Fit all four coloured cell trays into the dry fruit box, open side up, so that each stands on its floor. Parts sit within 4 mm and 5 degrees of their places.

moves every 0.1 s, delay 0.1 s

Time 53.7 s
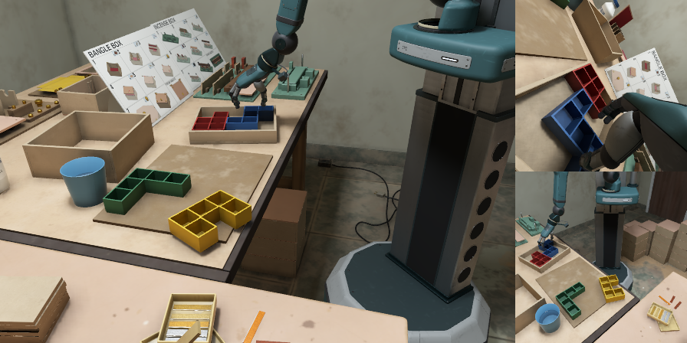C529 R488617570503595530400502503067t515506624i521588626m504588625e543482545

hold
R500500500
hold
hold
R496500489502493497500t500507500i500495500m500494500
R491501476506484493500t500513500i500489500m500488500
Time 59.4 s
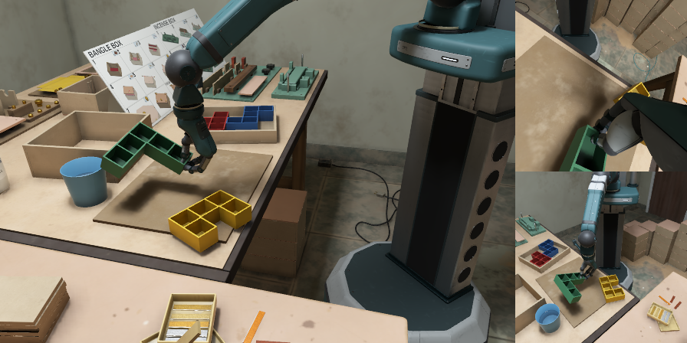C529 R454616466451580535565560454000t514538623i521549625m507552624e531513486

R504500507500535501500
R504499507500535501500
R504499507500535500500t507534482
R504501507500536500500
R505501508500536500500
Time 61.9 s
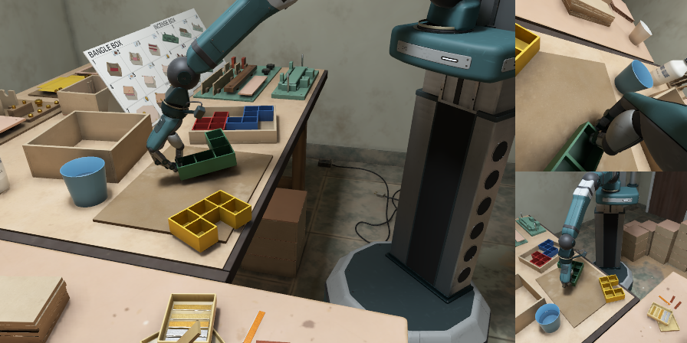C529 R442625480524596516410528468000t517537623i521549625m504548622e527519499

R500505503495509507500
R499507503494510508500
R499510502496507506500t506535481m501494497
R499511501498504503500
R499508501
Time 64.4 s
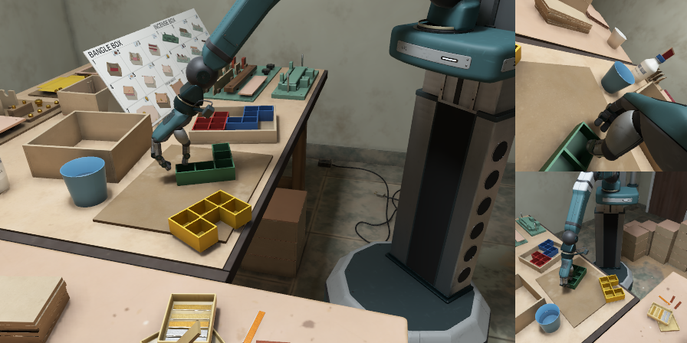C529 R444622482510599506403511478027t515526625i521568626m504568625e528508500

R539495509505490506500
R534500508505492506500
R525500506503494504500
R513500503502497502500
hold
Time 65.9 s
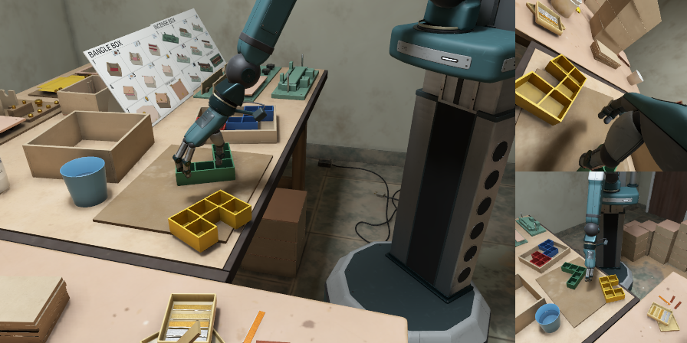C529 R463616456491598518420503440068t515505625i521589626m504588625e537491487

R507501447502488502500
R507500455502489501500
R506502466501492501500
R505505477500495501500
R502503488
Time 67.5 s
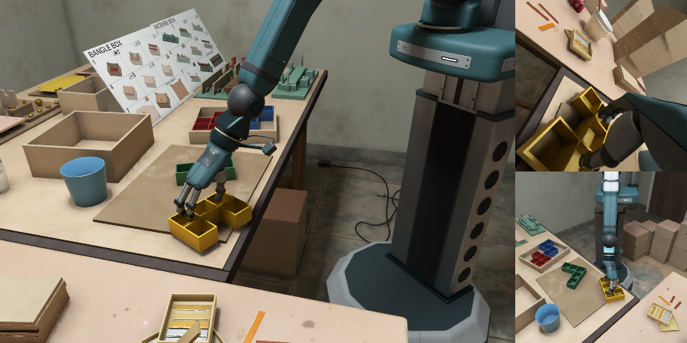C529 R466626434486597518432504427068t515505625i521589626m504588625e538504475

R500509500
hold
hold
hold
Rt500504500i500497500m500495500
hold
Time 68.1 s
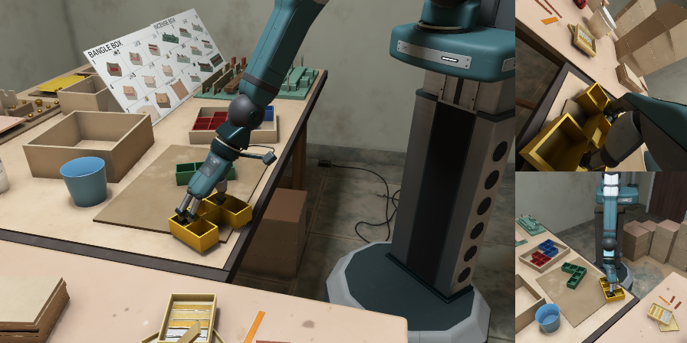C529 R466630434485597518432503427068t515505625i521589626m504588625e537507475

Ri500497500m500495500
Rt500503500i500497500m500495500
Rt500503500i500496500m500495500
Rt500503500m500495500
Rt500503500i500496500m500495500
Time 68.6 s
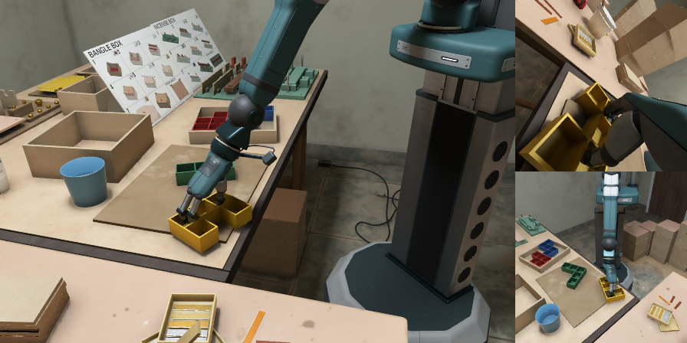C529 R466630434485597518432503427058t516510625i521584626m504581626e537507475

Rt500504500i500496500m500495500
Ri500496500m500499500
Rt500499500i500495500
Ri500495500
Ri500494500
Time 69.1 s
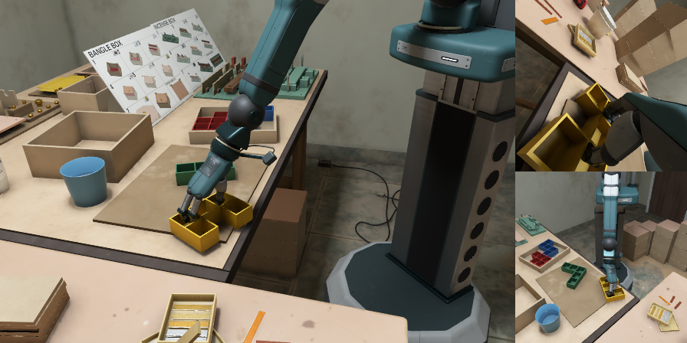C529 R466630434485597518432503427051t516512625i521579626m504578626e537507475

Rt500517498i500491498m500494498
Rt502534493i499482496m501489497
Rt504546486i499475492m501486496
R499498500t504543486i499474492
R500488500t504544485i499472491m500484495
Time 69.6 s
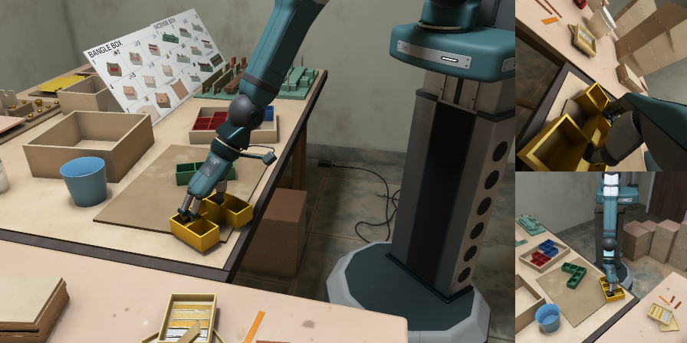C529 R466630434485597518432503427046t515514624i521576625m504576625e537507475

R500476501i499471491
R500466508500501500500
R499464518500502500500
R498477536501505500500
R498492552501508500500
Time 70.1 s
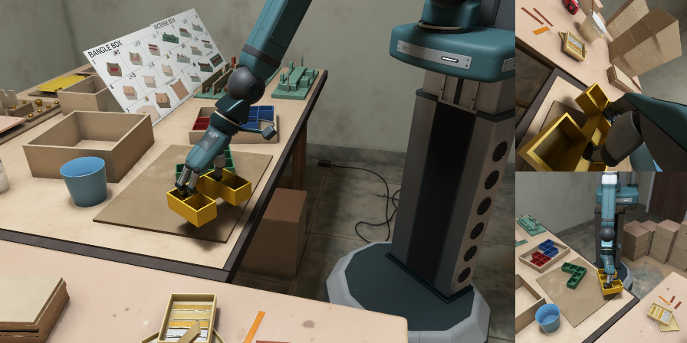C529 R465616440485597519430503429046t516515624i520576625m504576625e540496478

R498499559501509500500
R498500560501509500500
R498499561501510500500
R498499562501510499500
R497500562501510500500
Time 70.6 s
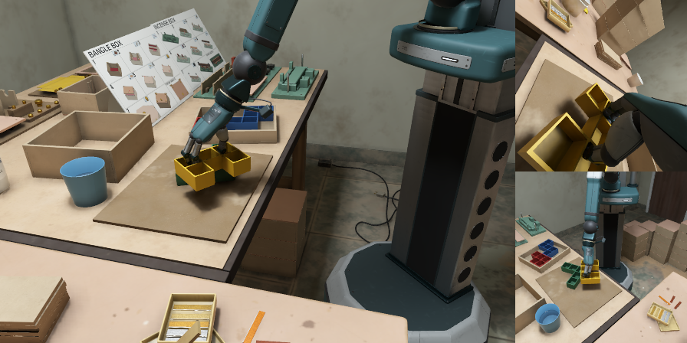C529 R465615471489597522419504442046t516515624i520576625m504576625e537488492

R497501562501510500500
R497500561501511500500
R498498560501511499500
R500498560501510500500
R501499560501510500500
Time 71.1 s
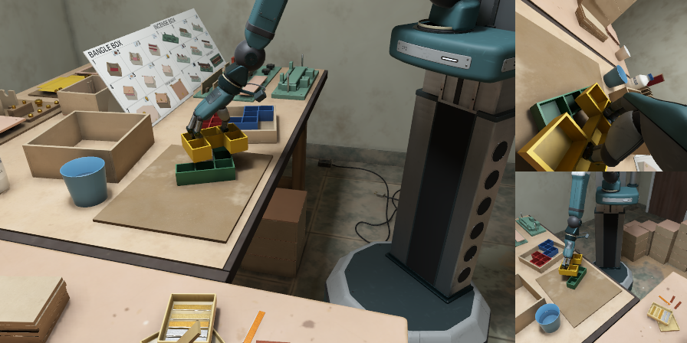C529 R464615507494597525408504461046t516515624i520576625m504576625e535485511

R500499560501511500500
R499499561501511500500
R499500562501511500500
R500500562501511500500
R500499562501510499500
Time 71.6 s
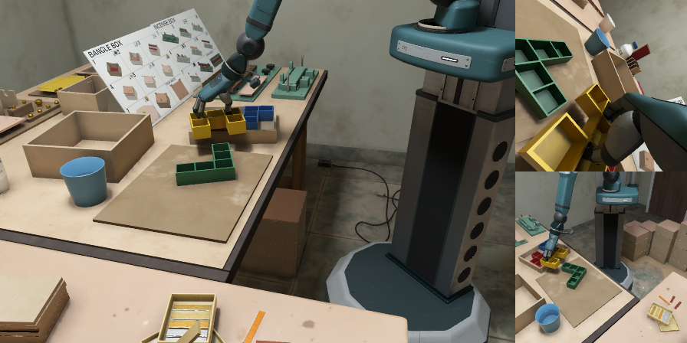C529 R464615536499596526402505479046t516515624i520576625m504576625e536485524

R501498562501510499500
R500498561501510500500
R499498560501509500500
R499499555501508500500
R499500548501507500500
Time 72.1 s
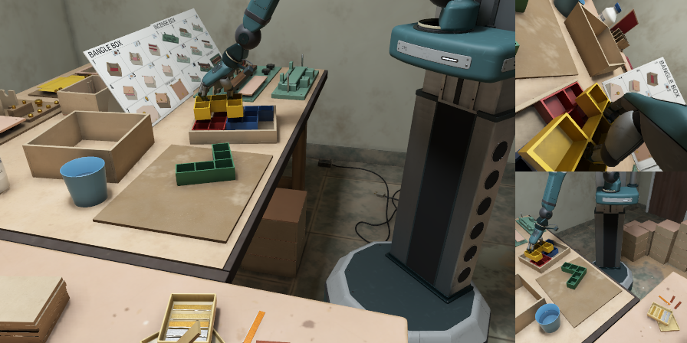C529 R463614571505596527400506499046t516515624i520576625m504576625e538490543

R500504535500505500500
R501506522500503500500
R501504510
R500501504
R500500501500500501500t502543486m501484496
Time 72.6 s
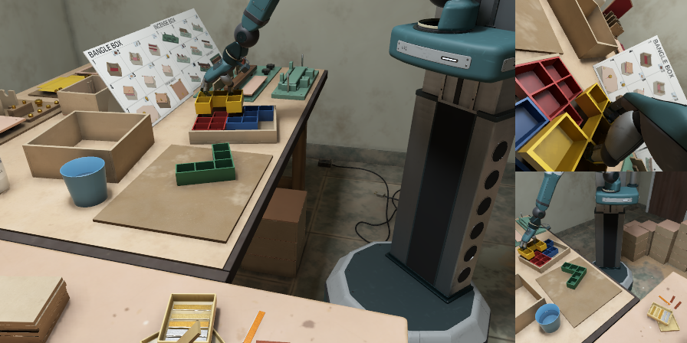C529 R463616582507596527400507504046t516515624i520576625m504576625e538493548

hold
R500499500500500500500
hold
R500500499
R501503499
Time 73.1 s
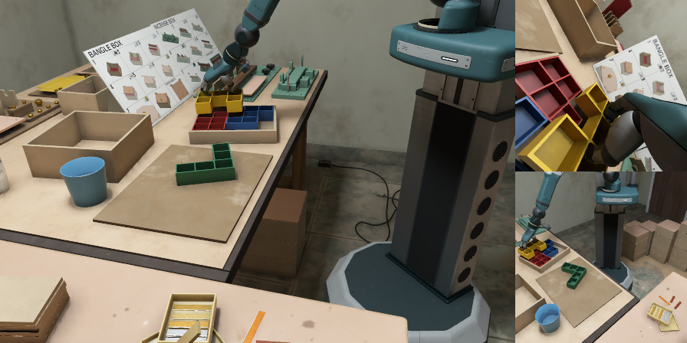C529 R463616582507596527400506504046t514515624i520576625m504577625e538494548

R501505500
R501504500
R500503500
hold
hold
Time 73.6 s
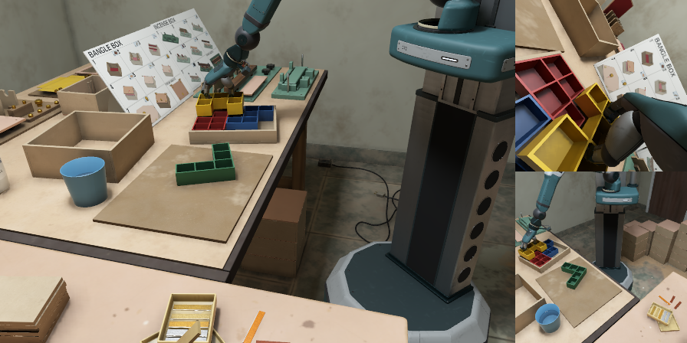C529 R463618582507596527400506504046t514515624i520576625m504577625e538495548

hold
R500502500
R500506500
R500508500500500501500t504543485
R500508500
R500509500
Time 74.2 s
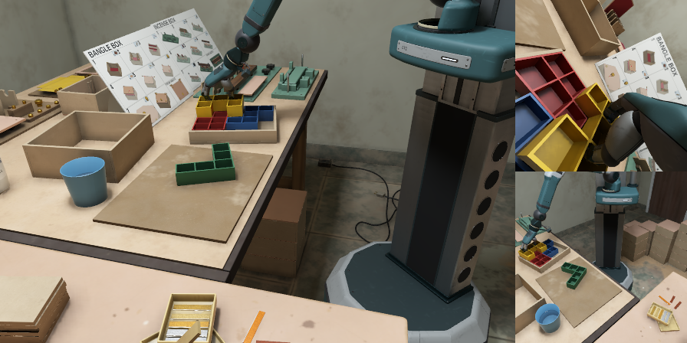C529 R463620582507596528400506504046t514515624i520576625m504577625e537497548

R500509500
hold
hold
hold
hold
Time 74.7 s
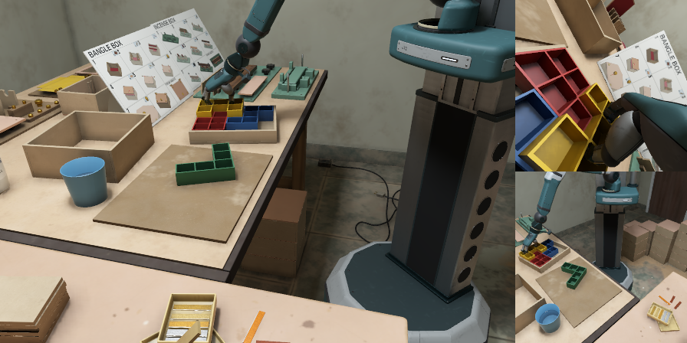C529 R463624582506596528400505505046t515515624i520576625m504577625e536499549

R500507500
R500513500
R501512501
R502509502
R501506501500500500500
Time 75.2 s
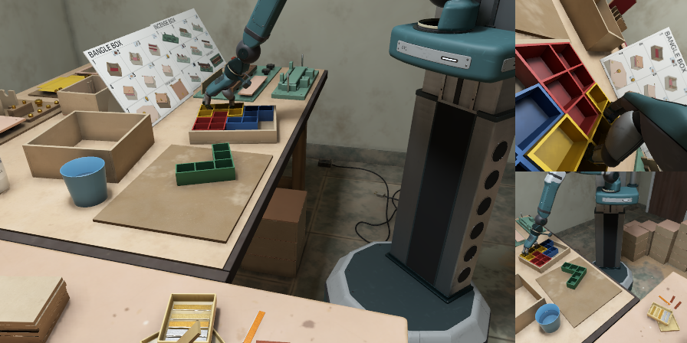C529 R464628583507596528400506505046t515515624i520576625m504577625e535503549

R501505501
R501504501
hold
Rt505543485
hold
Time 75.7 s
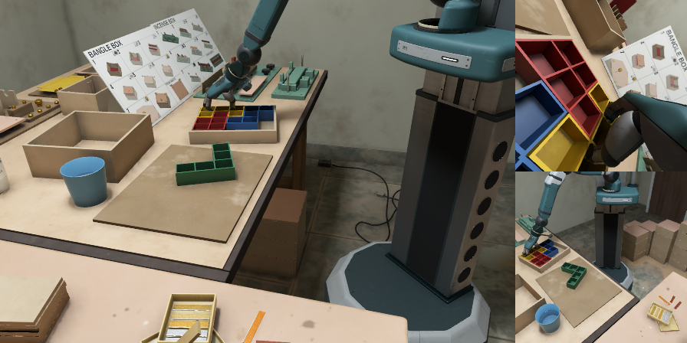C529 R464630583506596528400505505046t515514624i520576625m504576625e535505550

Rt504534492i500478495m500488497
Rt500512499i500493499m500496499
Rt499499500i500501500m500501500
Rt499497500i500503500m500504500
Rt499496499i500505500m500506500
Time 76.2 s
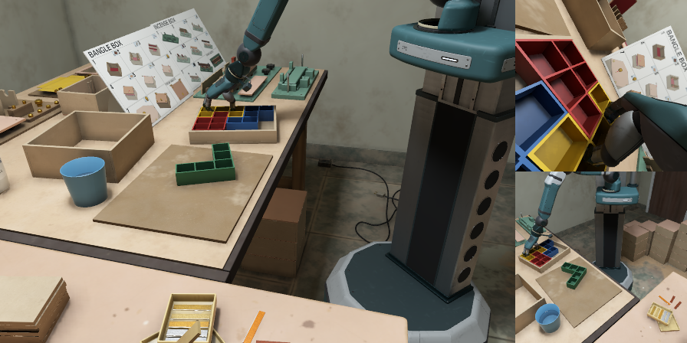C529 R464630583506596528400505505050t515512625i520577625m504577625e535505549

Rt499489499i500514500m500514500
Rt500492500i501515500m500510500
Rt500496500i501513499m500505500
R500498500t501501501i501503500
R500491500t500502500i501498500
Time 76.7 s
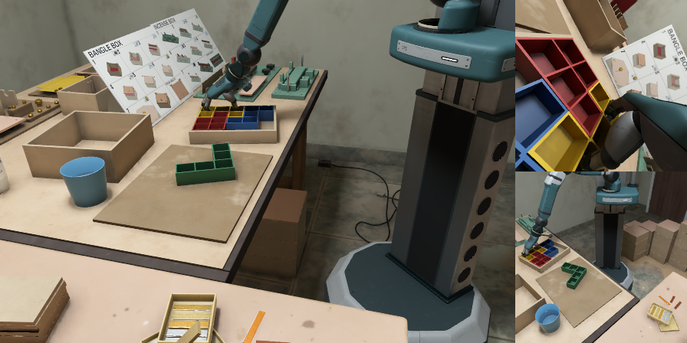C529 R464630583507596528400506505072t515504624i521594625m504589625e535505550

R500483500t500502500i500496500
R500477501i500495500
R500474501
R500476500
R500482500
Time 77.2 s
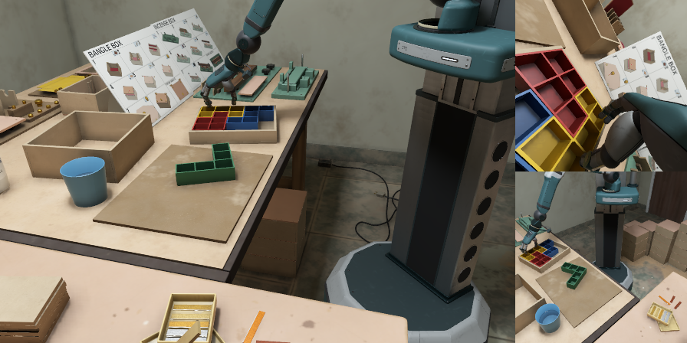C529 R464620583507596528400505505067t515506624i521588625m504588625e537497549

R500490500
hold
hold
hold
R500499489499500500500t500499500i500501500
R499499477498499500500
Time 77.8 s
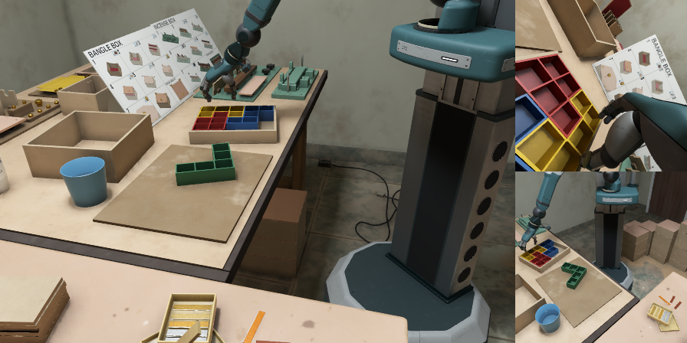C529 R464616583507596528400506505067t515506624i521588625m504588625e538493548

R498499467497499501500
R499500460496499501500
R499499452496498501500m500501500
R498499447496497501500
R499500444495497501500
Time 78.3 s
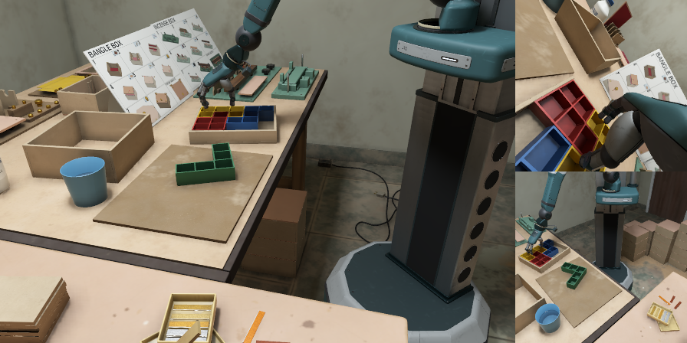C529 R463616564505597522400504502068t515505624i521588625m504588625e537489540

R499501444495497500500
R498500444495497500500
R497500443495497500500
R497500442495496500500
R496499442495496500500
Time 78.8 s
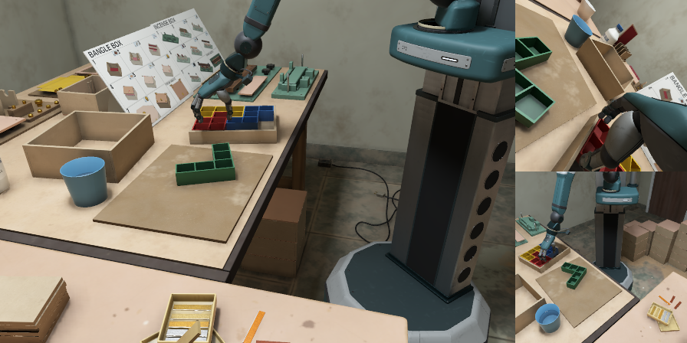C529 R463616534503599514400503495068t515505624i521588625m504589625e535487526

R496498442495496500500
R497498442495497500500
R498499442495497499500
R498500444495497499500
R499501450496497499500
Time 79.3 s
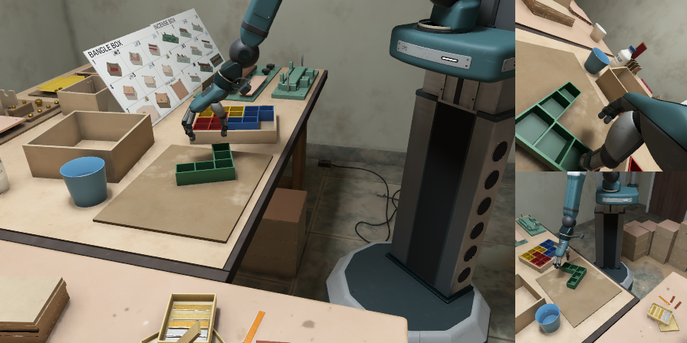C529 R461615503503600505401503488068t515505624i521588625m504589625e534487511

R499502458496497500500
R499504469497498500500
R500506479
R500505489
hold
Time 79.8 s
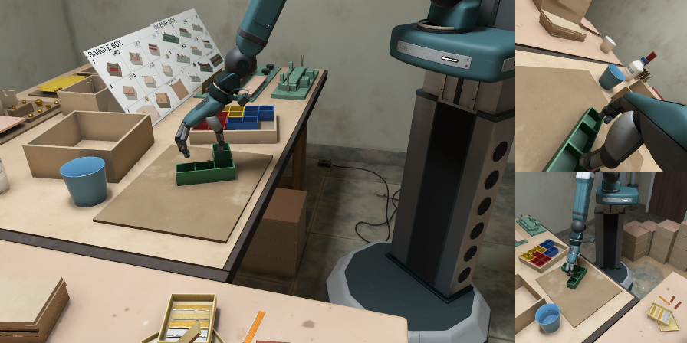C529 R460617483504600499401504484068t515505624i521588625m504589625e534490501

hold
R500500500500500500500
R500501500
R500507500
R500515500
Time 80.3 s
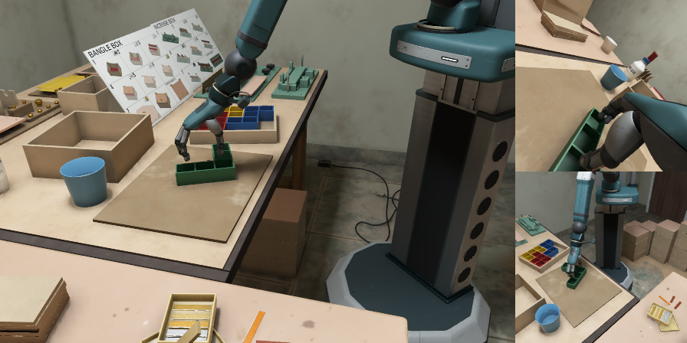C529 R460618482504600499401503484068t515505624i521588625m504589625e534490501

R500520500
R500522501
R500520501
R499515501
R500508501
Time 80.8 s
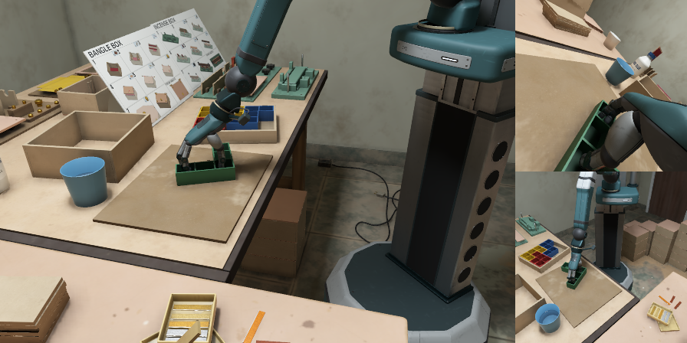C529 R460628483504600499401504484068t515505624i521588625m504589625e531499500

hold
hold
hold
Rt500505500i500495500m500495500
hold
Rt500505500i500495500m500495500
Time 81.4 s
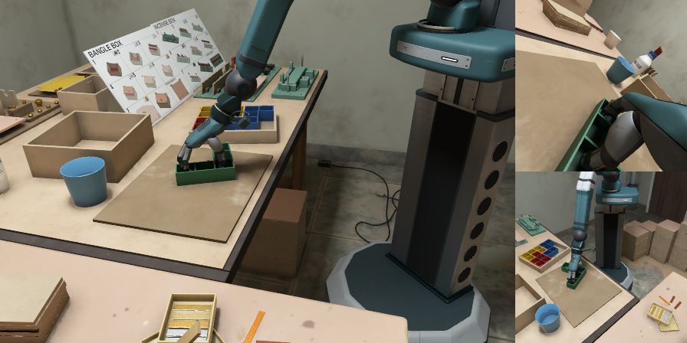C529 R460630483504600499401503484064t515507624i521586625m504587625e530500500

Rt500505500i500495500m500495500
Rt500504500i500495500m500495500
Rt500504500i500495500m500495500
Rt500504500i500495500m500495500
Rt500504500i500499500m500495500
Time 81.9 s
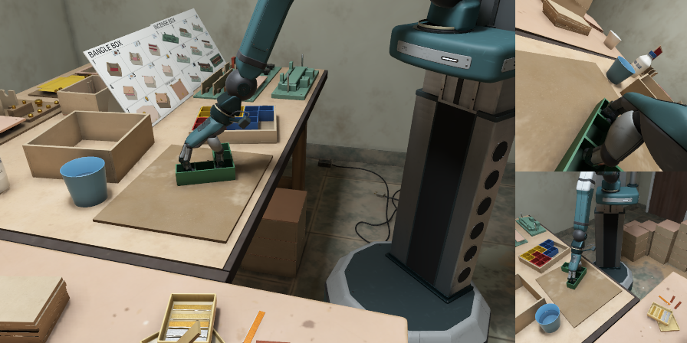C529 R460630483504600499401503484051t515513624i521579625m504579626e530500500

Rt500501500m500499500
Rt500505500i500497500
Rt501508499i500495499m500498499
hold
Rt501509499i500494499m500496499
R500500500501499500500
R500500499502496501500
R500500499504494501500t500508499
R501500499505492501500
R501500499506490502500
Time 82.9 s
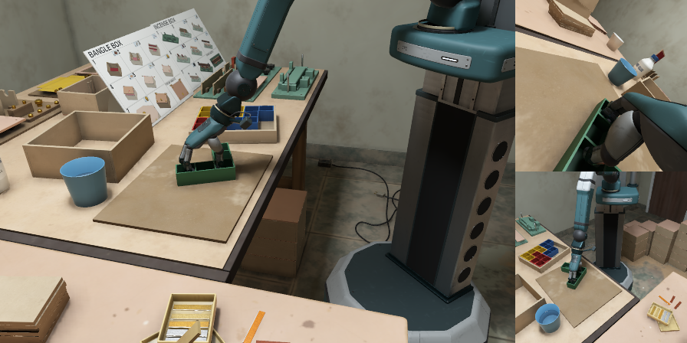C529 R460630483503600504403503477049t516514624i521578625m504578625e530500500

R500500498506490502500
R500500498505491501500
R501500499504493501500
R501500500503496501500
hold
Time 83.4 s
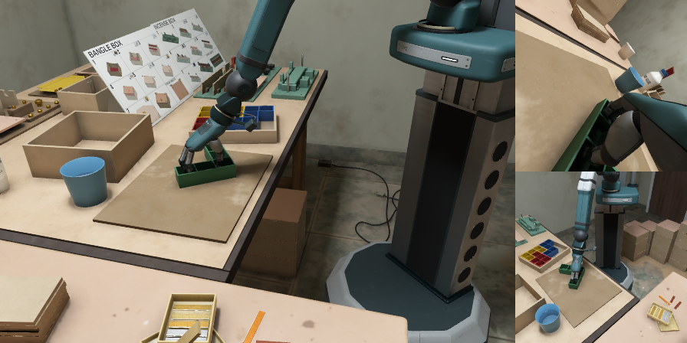C529 R460630483499599513407503464049t516514624i521578625m504578625e530500499

hold
R500500500500500500500t499512499i500492500m501496499
Rt500526495i499484497m501491498
Rt502540488i499475494m501486496
Rt503543486i499472492m500485495
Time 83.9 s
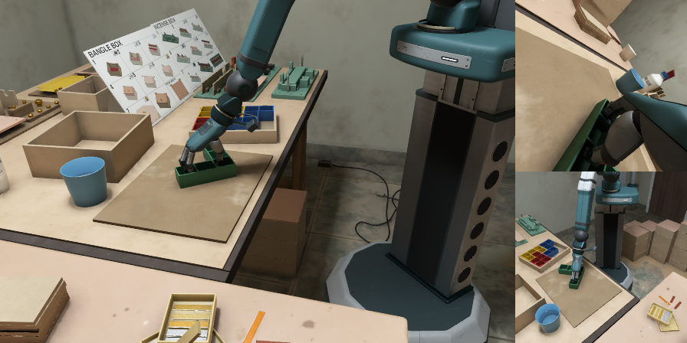C529 R461630483498599514407503462047t515515624i521577625m504578625e530500499

Rt504543485i499472492m500484495
R500500500
R500498500i500471492
R500489500
R501478502
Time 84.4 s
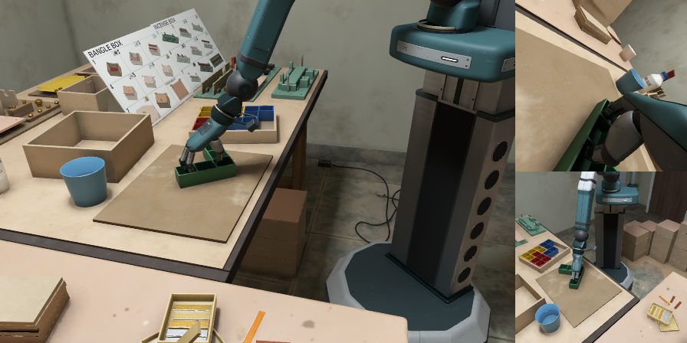C529 R461629482498599514407503462046t515516624i521577625m504577625e531500499

R504468509500501500500
R507465518500503500500
R514476533501505500500
R520491547501507499500
R522499553501509499500
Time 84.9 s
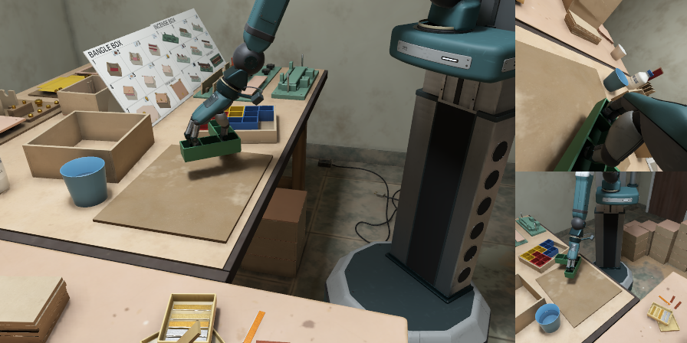C529 R467615496499599514405503469046t515516624i522577625m504577625e536484506

R521501554501509500500
R522501555501510500500
R523500555501510500500
R523499555501510500500
R522499554501511499500
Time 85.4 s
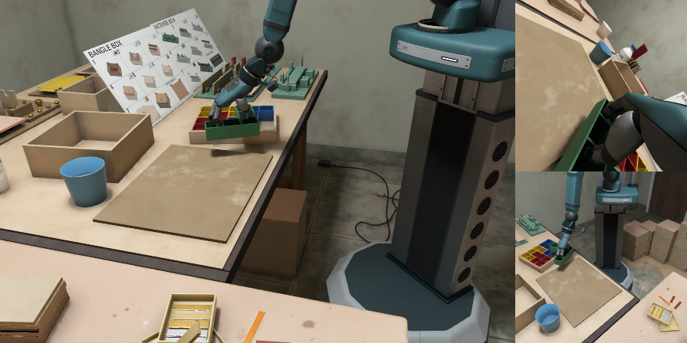C529 R477615521501599515401503485046t515516624i522577625m504577625e538480518

R521500550501510499500t505543485m500484496
R519500544501509500500
R514503533501507500500
R508506522501504500500
R505505512
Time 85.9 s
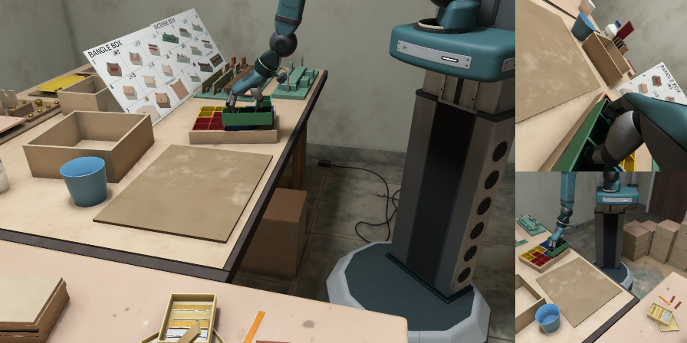C529 R487616543503599516400503502046t515516624i522577625m504578625e541479531

hold
hold
hold
R500503502500501500500
R500507503
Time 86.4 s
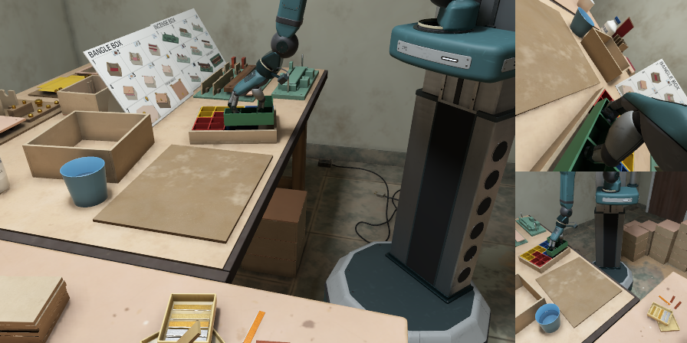C529 R488617545504599516400503503046t515516624i522577625m504577625e541479533

R500506502500501500500
R500503501500501501500
Rt506543485
hold
hold
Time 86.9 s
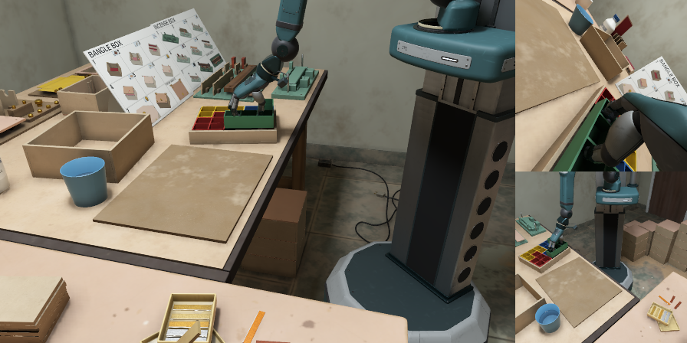C529 R488619546503599516400502504046t516516624i522577625m504577625e539482534

R500501501
R500503501
R500506501
R500508501
hold
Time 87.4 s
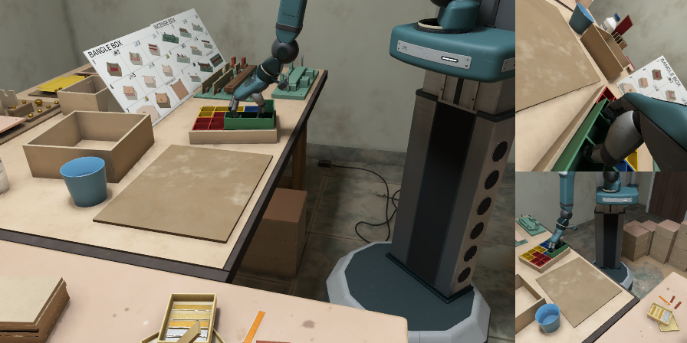C529 R488621546503599516400502504046t517515624i522577625m504577625e538483534

hold
R500503501
hold
hold
R501503499500499498500
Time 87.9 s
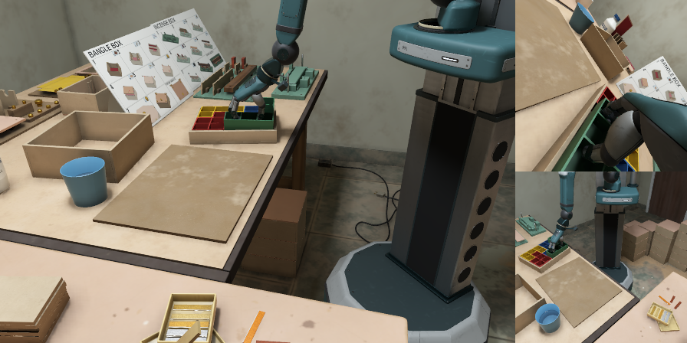C529 R488621546502599516400502504046t517515624i522576625m504577625e538484534

hold
R501503498501498499500
R501503498
R501503498
hold
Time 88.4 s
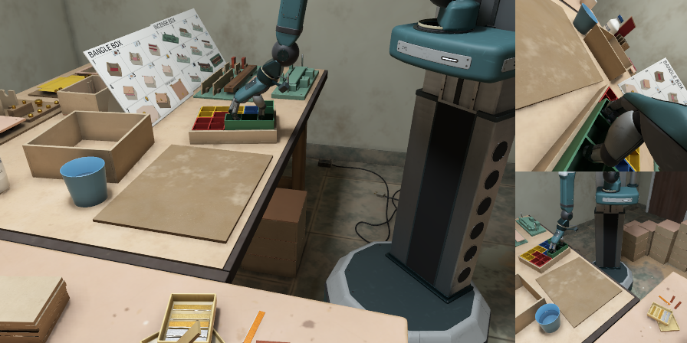C529 R488622545503598518400503501046t517515624i522577625m504577625e538484534

hold
R500500500t503543485
hold
R500500501
hold
